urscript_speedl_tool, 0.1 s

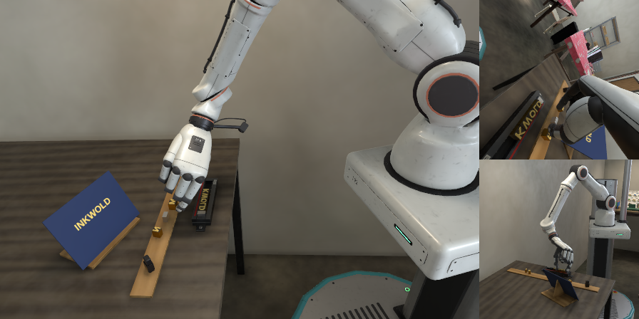R -184 594 705, -44 90 -2, 0 -2 -100, 23, tips 22 35 177, 22 98 178, 9 62 105, -14 57 94, -30 55 85. Camera 663, -3 56 83, 100 5 0

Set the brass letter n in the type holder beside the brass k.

speedl(in_tool([-0.019, 0.048, 0.014, 0.59, -0.05, 1.17]), a=5)
rq_move(212)
set_thumb([0.000, 0.000, 0.000])
set_index([0.000, 0.000, 0.000])
set_middle([0.000, 0.000, 0.000])
set_ring([0.000, 0.000, 0.000])
set_little([0.000, 0.000, 0.000])
